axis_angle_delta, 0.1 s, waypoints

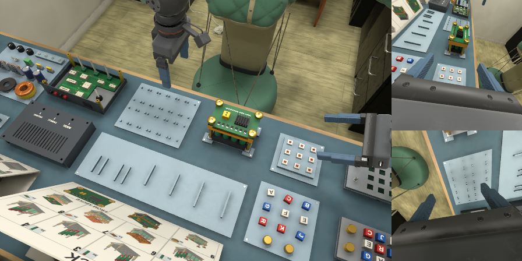R 685 -24 165, 0 0 -100, 100 0 0, 100. L 727 373 137, 0 -91 -41, -100 0 0, 96. Base. Camera 1134 222 698, -47 -21 -86, -38 93 -1

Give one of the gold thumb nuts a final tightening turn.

done
